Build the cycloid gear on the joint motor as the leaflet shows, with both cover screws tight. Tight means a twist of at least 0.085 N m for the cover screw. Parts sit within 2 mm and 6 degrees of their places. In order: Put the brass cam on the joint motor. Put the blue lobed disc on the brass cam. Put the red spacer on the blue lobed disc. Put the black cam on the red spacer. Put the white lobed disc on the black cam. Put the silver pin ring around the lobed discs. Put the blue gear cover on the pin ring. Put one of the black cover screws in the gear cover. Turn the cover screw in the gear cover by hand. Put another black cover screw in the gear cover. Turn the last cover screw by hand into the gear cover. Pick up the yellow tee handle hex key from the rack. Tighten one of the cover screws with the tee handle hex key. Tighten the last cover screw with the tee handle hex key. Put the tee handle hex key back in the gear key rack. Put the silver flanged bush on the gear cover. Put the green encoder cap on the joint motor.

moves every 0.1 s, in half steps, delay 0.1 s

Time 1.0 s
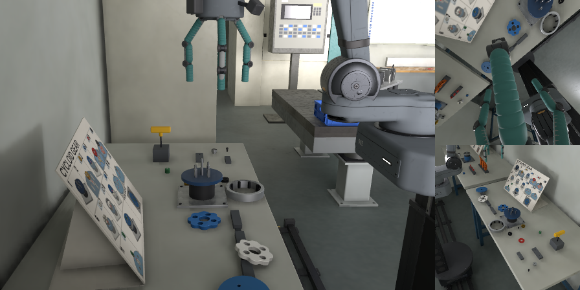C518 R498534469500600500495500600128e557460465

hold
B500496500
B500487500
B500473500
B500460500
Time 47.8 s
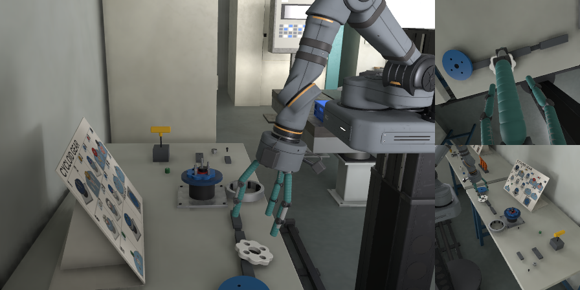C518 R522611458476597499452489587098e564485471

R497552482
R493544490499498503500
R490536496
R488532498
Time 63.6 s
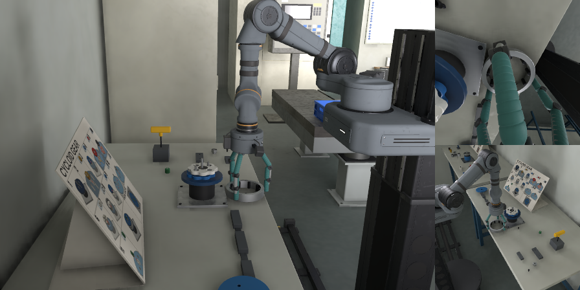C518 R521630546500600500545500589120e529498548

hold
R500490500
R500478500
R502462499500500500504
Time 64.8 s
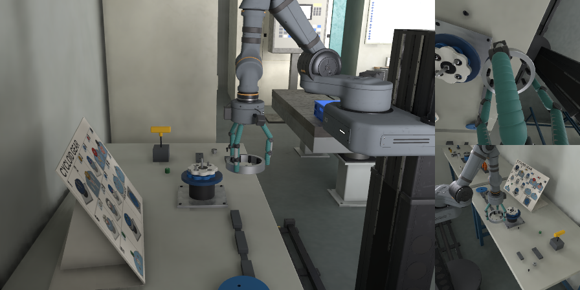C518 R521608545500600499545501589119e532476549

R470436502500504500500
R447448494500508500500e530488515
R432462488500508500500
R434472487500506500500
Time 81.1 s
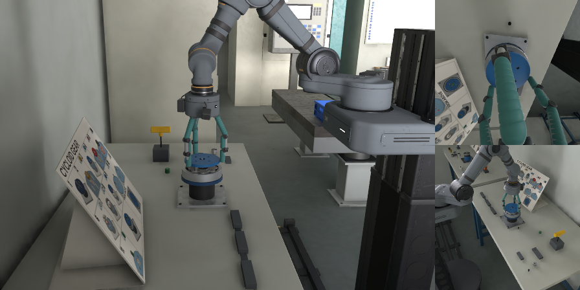C518 R487602539501600500562500578106e523481546

hold
hold
R500502500
R499504503
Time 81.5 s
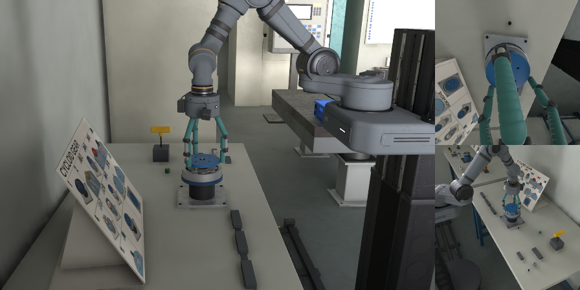C518 R487602539500600500562500578106e523482546

R499504503498498501500
R500502500
hold
hold
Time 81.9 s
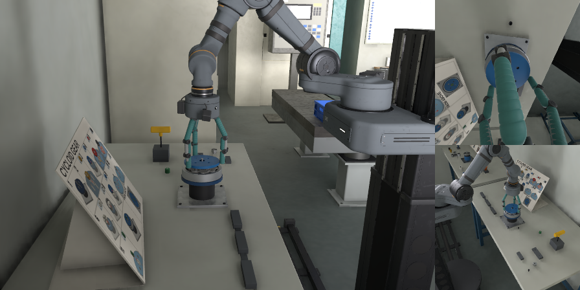C518 R487603539500600499562501579106e522482547

hold
R500500500
hold
R499502498
R499504498
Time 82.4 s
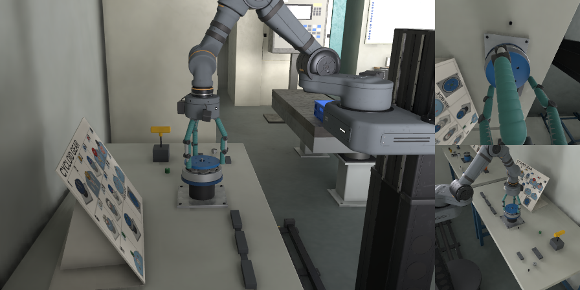C518 R487603539500600499562501579106e522482547

R500504500
R500504500
R502504499
hold
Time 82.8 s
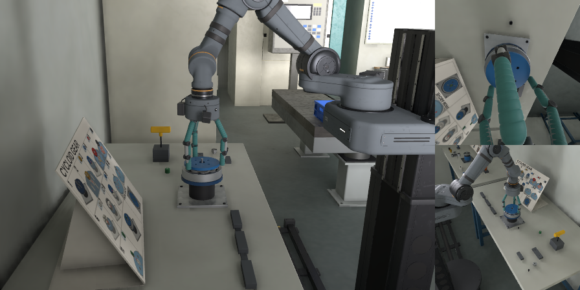C518 R487604539500600499562501579106e522483546

hold
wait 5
R502500499
hold
R502502499
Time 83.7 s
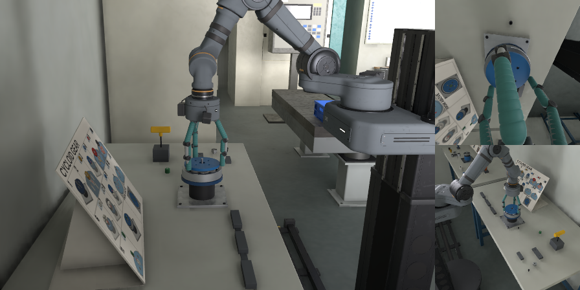C518 R487604539500600499562501579106e522483546

R502504499
R502506499
R501506497
hold
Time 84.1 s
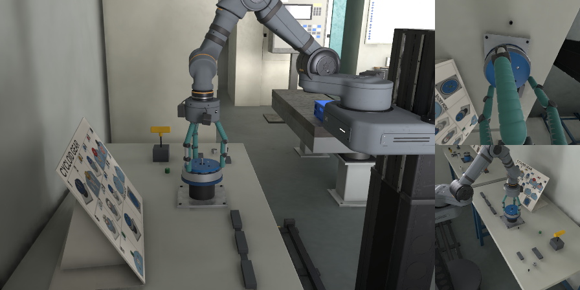C518 R487606539500600499562501579106e521484546

R501502497
hold
hold
R499500498500500500514
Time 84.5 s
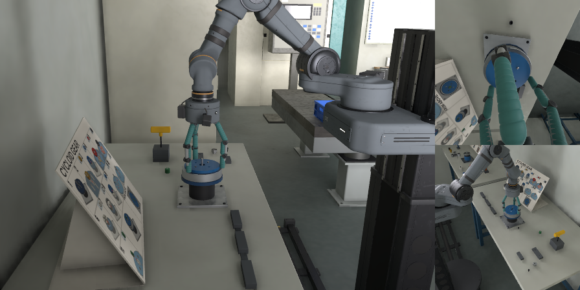C518 R487606539500600499562500579106e521484546

R499500498500500500509
hold
R500500500
hold
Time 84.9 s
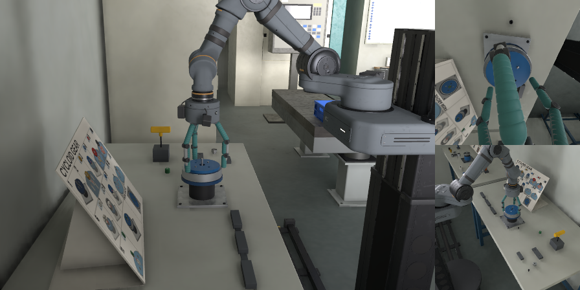C518 R487606538500600500562500579116e521484546

hold
hold
R500486500500492500500
R501472502500484500460
R499462503500476500460
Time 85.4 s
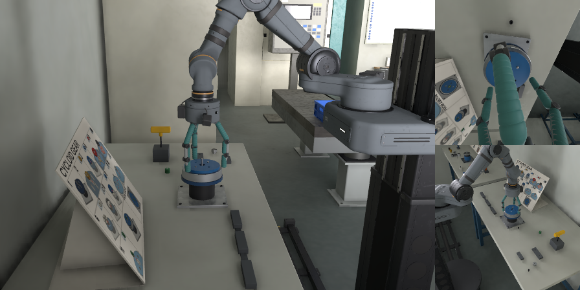C518 R487605538500600499560500580116e521483546

R501462506500470500460
R499468509500466500460
R501476513501466497460
R502482514501466497460
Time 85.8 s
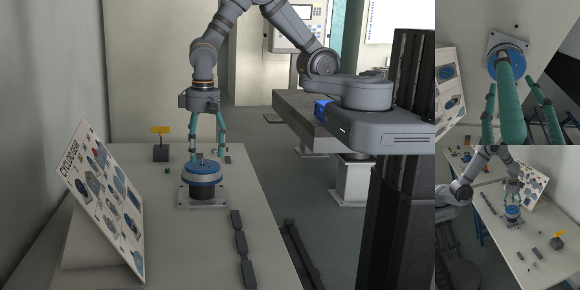C518 R487597540500600499542501591089e526479548

R500482515500464500460
R500482515500464500460
R501484517500464500460
R501492523500464500467
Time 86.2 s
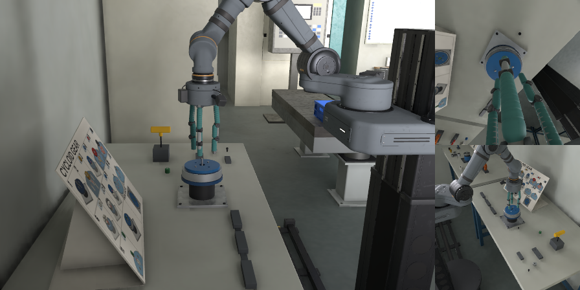C518 R488593543500600500516500599053e528477550

R500498530500464500500
R500504537500466500500
R499508539500466500500
R499508539500464500500
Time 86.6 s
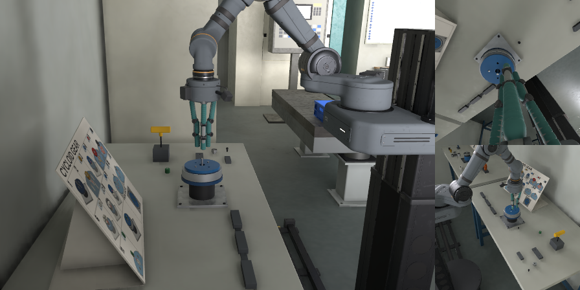C518 R488592549500600500489500599020e529477554

R499508539500464500500
R498510542500464500500
R498510542500464500500
R498510542500464500500
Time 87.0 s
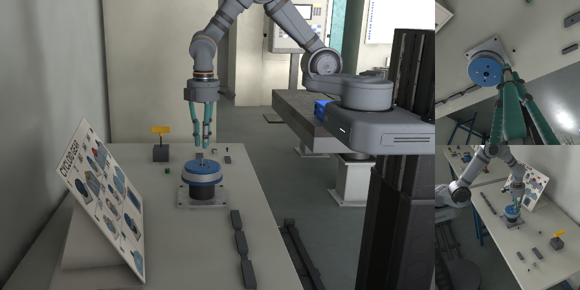C518 R487594557500600499463501593020e529478559

R499508538500464500500
R500512530501464502500
R500518520501464502500
R499524509502464499500
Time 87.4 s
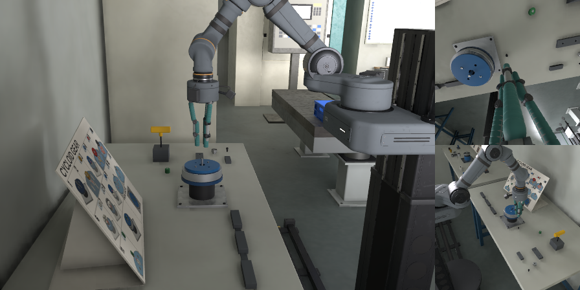C518 R487597565500600499440501580020e528480564

R496526502502464499500
R498528496500464500500
R501528497500464500500
R502526499500464500500
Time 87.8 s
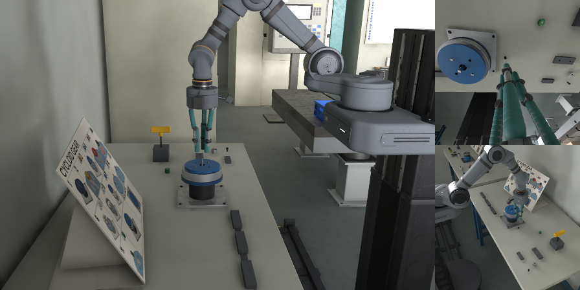C518 R487602566501600500420501560020e525484565

R499526498501464502500
R499528498501464502500
R499528498500464500500
R497528499500466500500
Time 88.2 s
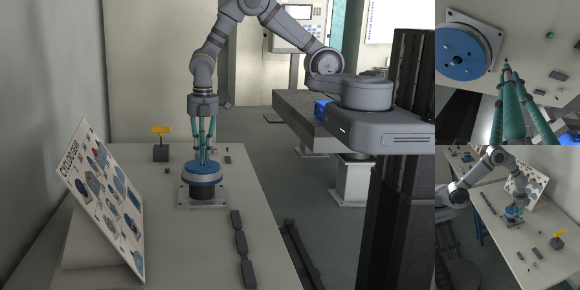C518 R487608566500600500407500537020e523487565

R498528501500466500500
R500530500500468500500
R500532500498472501500
R500536500498478501500
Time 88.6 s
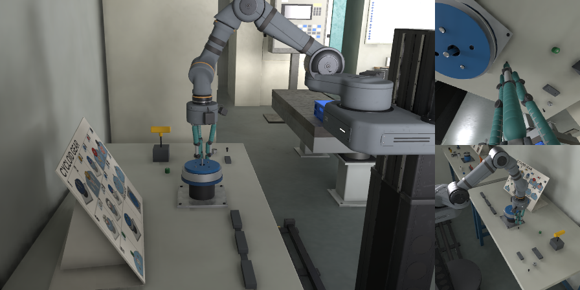C518 R487614566501600500401501512020e519492565

R500538500500482500500
R502534499500486500500
R499526498501488502500e498522501
R500512500
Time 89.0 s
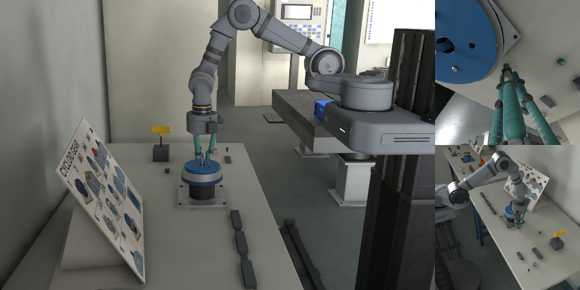C518 R487622566501600500400501497020e516497565

hold
R500500500
hold
hold
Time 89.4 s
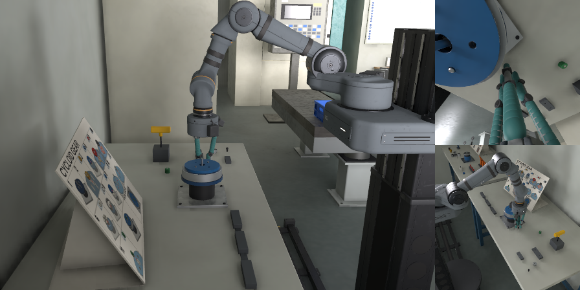C518 R487624566500600500400500495020e517499565

hold
R500504500
R499508503
R499510503
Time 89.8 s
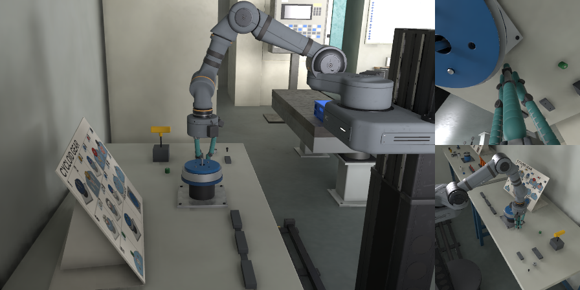C518 R487625566500600500400500495020e516499565

R499508503
R500508500
R500510500
R500508500
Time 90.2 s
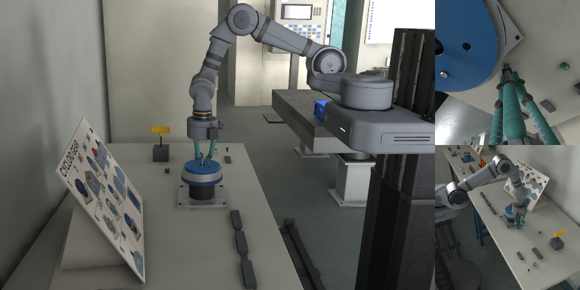C518 R487626566500600500400500495020e516501565

R501506502
hold
hold
hold
R499498498
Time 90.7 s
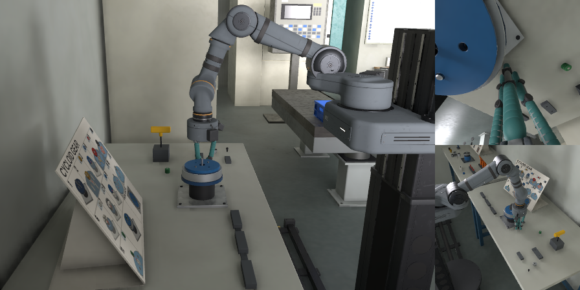C518 R487628566500600500400500495020e515502566

hold
R499500498
R499500498
hold
hold
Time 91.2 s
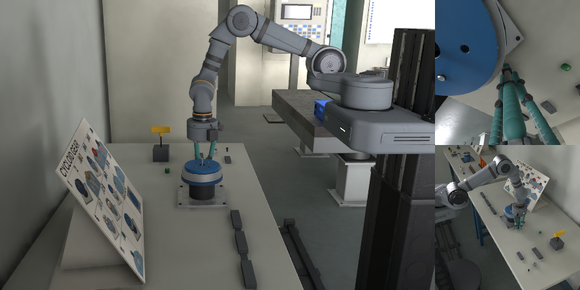C518 R487627566500600500400500495020e515502565

R500500500500500500487
hold
hold
hold
R500500500500500500496
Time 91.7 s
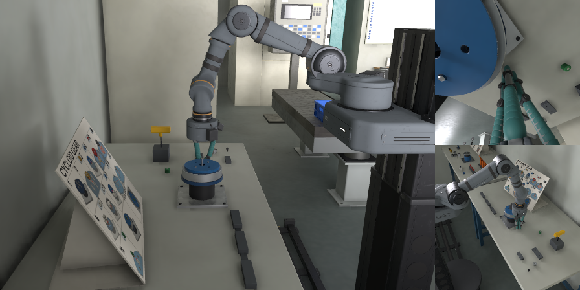C518 R487627566500600500400500495009e515502565

hold
hold
hold
R500500500500500500504
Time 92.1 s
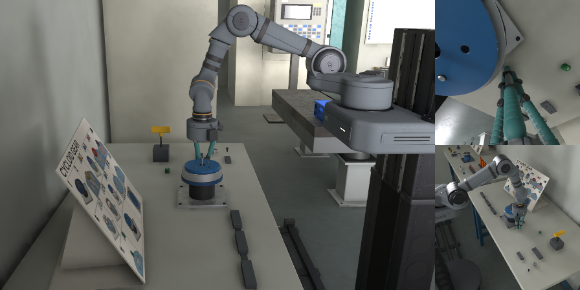C518 R487627566500600500400500495008e515502565

hold
hold
R499500503
hold
R500500500
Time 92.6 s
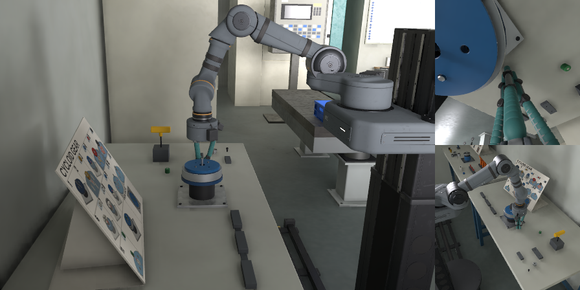C518 R486627566500600500400500495008e515502565

hold
hold
hold
R500486500500492500500
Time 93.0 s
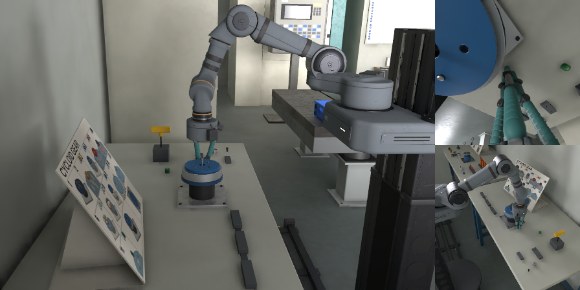C518 R486627566500600500400500495008e515502565

R501468502500484500500
R501450502500476500500
R499438503499470498500
R498434501499466498500
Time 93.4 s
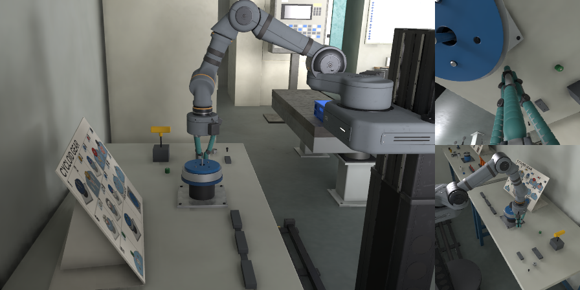C518 R486621566500600500401500484008e518497566

R498434496499466498500
R501436493502466499500
R501438491502466499500
R498442486500466500500
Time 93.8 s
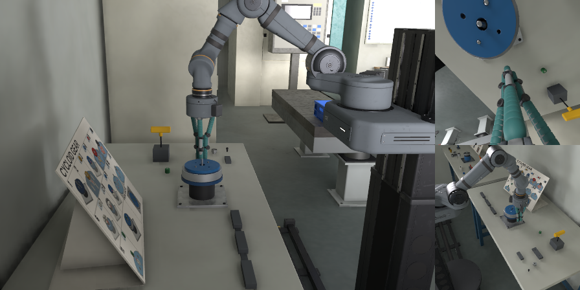C518 R486607566500600500408500460008e524487565

R497448482499466498500
R496464471499466498500
R494478459499468498500
R490486452500468500500
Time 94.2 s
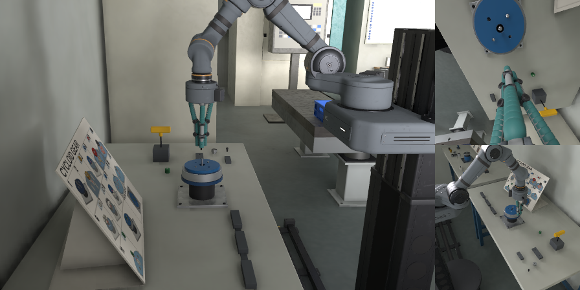C518 R486596562500600500422500438008e528481562

R490486450500466500500
R492486449500466500500
R490488452500468500500
R494500459500474500500
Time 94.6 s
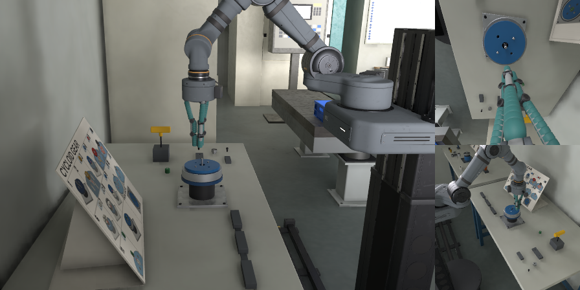C518 R484593551500600500439500420008e528479556

R496512469500480500500
R496520480498486501500
R496522486498492501500
R498522494
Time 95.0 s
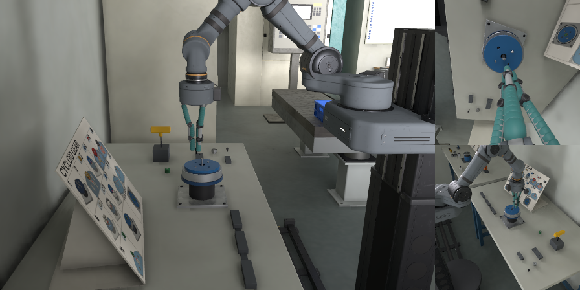C518 R483594544500600501452501412008e526481552

R499520498500498500500
R500516500
R500510500
R499504498
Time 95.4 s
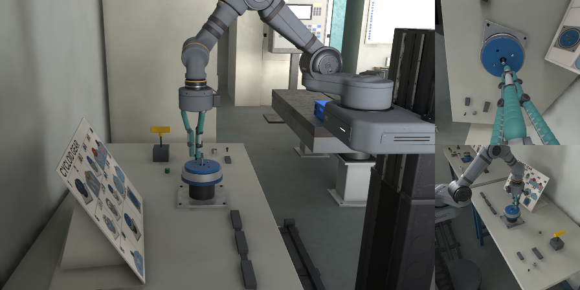C518 R483599543500600500455500411008e523483551

hold
R500500500
hold
hold
R500502500
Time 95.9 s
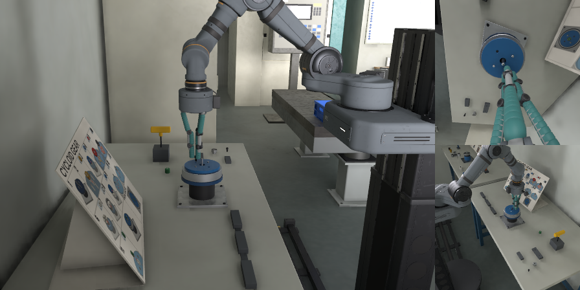C518 R483599543500600500455500411008e523483551

R498504501
R498504501
R498502501
hold
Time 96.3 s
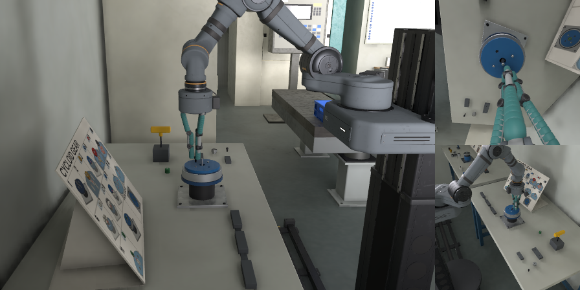C518 R482600543500600500455500411008e523484551

hold
R500502500
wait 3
R499500498
hold
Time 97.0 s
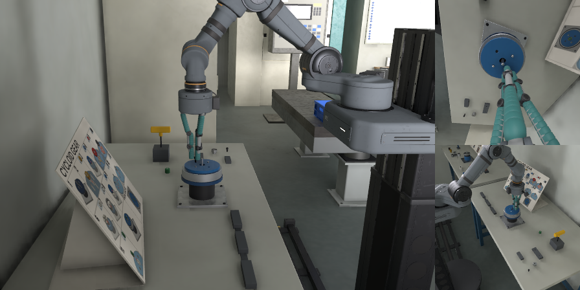C518 R482600543500600500455500411008e523484551

R499502498
hold
R499502498
R500504500
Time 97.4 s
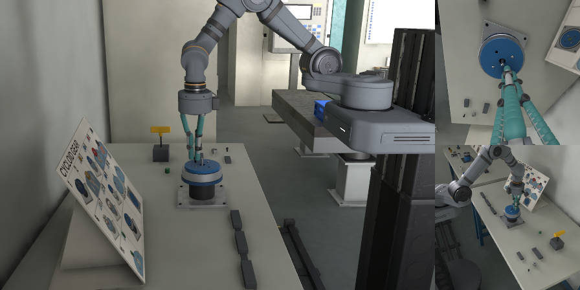C518 R482600543500600500455500411008e522484550

R500504500
hold
hold
R502502499
hold
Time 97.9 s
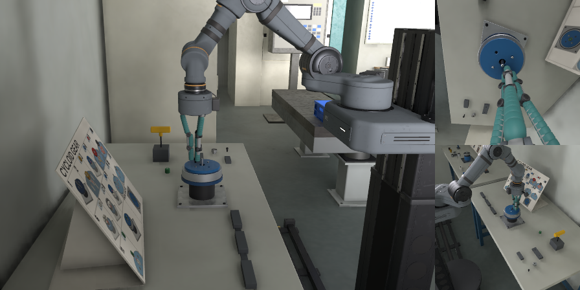C518 R482601543500600500455500411008e522485550

R500504500
hold
R500504500
R500504500
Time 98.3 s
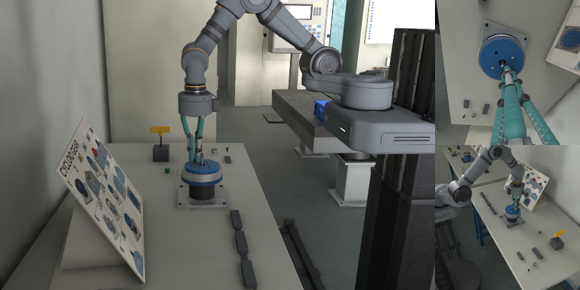C518 R482602543500600500455500411008e522485550

R498504496
hold
R499502498
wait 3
R499504498500504500500
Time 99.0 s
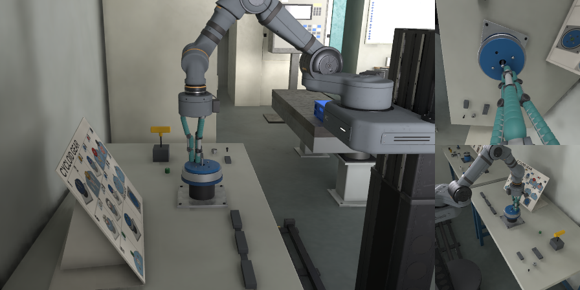C518 R482602543500600500455500411008e522485550

R499504498500522500500
R499504498500544500500
R499504498500566500500
R499504498500580500500e503506501
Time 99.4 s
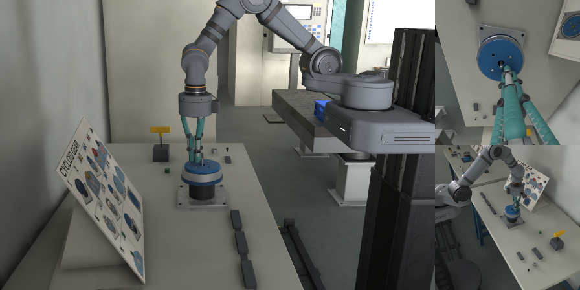C518 R482602543500600500436500423008e521485550

R499504498500586500500
R499504498500584500500
R499504498498574501500
R499504498498558501500
